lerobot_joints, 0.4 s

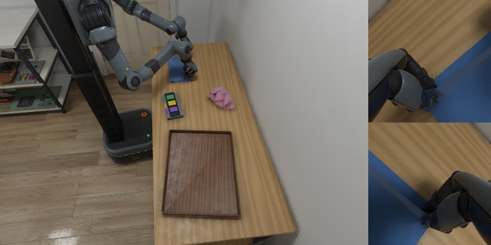R joints 9 20 -35 101 13 -83 43, 478 -116 35, -37 5 -93, 93 -2 -37, 0, tips 16 38 124, 24 50 125, 6 50 124, -14 43 56. L joints 27 31 -52 94 32 -73 41, 511 83 36, -37 5 -93, -90 25 37, 0, tips 16 -37 124, 24 -51 125, 6 -48 125, -14 -43 56. Torso joints 766. Base. Camera 209 -1118 953, 14 57 -81, 97 -25 -1
{"right_j1.pos": 9.1, "right_j2.pos": 20.0, "right_j3.pos": -35.5, "right_j4.pos": 100.6, "right_j5.pos": 13.1, "right_j6.pos": -82.7, "right_j7.pos": 42.6, "right_grip.pos": 0, "right_thumb_x.pos": 16.5, "right_thumb_y.pos": 37.6, "right_thumb_z.pos": 124.3, "right_index_x.pos": 23.8, "right_index_y.pos": 50.4, "right_index_z.pos": 124.9, "right_middle_x.pos": 5.6, "right_middle_y.pos": 49.7, "right_middle_z.pos": 124.2, "right_ring_x.pos": -13.5, "right_ring_y.pos": 42.5, "right_ring_z.pos": 56.2, "left_j1.pos": 26.9, "left_j2.pos": 31.1, "left_j3.pos": -52.1, "left_j4.pos": 94.5, "left_j5.pos": 32.1, "left_j6.pos": -72.8, "left_j7.pos": 40.7, "left_grip.pos": 0, "left_thumb_x.pos": 16.2, "left_thumb_y.pos": -36.8, "left_thumb_z.pos": 123.7, "left_index_x.pos": 23.8, "left_index_y.pos": -50.7, "left_index_z.pos": 125.0, "left_middle_x.pos": 5.6, "left_middle_y.pos": -48.2, "left_middle_z.pos": 125.1, "left_ring_x.pos": -13.5, "left_ring_y.pos": -42.6, "left_ring_z.pos": 56.5, "t1.pos": 766.3, "forward.pos": 0.0, "left.pos": 0.0, "turn_left.pos": 0.0}

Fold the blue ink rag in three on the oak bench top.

{"right_j1.pos": 10.0, "right_j2.pos": 19.8, "right_j3.pos": -35.3, "right_j4.pos": 99.5, "right_j5.pos": 13.5, "right_j6.pos": -82.5, "right_j7.pos": 42.3, "right_grip.pos": 0, "right_thumb_x.pos": 21.4, "right_thumb_y.pos": 72.2, "right_thumb_z.pos": 107.5, "right_index_x.pos": 21.8, "right_index_y.pos": 32.1, "right_index_z.pos": 116.8, "right_middle_x.pos": 5.6, "right_middle_y.pos": 35.7, "right_middle_z.pos": 115.5, "right_ring_x.pos": -13.4, "right_ring_y.pos": 42.6, "right_ring_z.pos": 56.1, "left_j1.pos": 27.6, "left_j2.pos": 30.5, "left_j3.pos": -52.2, "left_j4.pos": 93.1, "left_j5.pos": 32.4, "left_j6.pos": -72.4, "left_j7.pos": 40.2, "left_grip.pos": 0, "left_thumb_x.pos": 20.8, "left_thumb_y.pos": -68.6, "left_thumb_z.pos": 109.2, "left_index_x.pos": 22.8, "left_index_y.pos": -32.8, "left_index_z.pos": 116.9, "left_middle_x.pos": 5.6, "left_middle_y.pos": -32.7, "left_middle_z.pos": 115.3, "left_ring_x.pos": -13.4, "left_ring_y.pos": -42.2, "left_ring_z.pos": 56.8, "t1.pos": 766.3, "forward.pos": 0.1, "left.pos": 0.0, "turn_left.pos": 0.0}
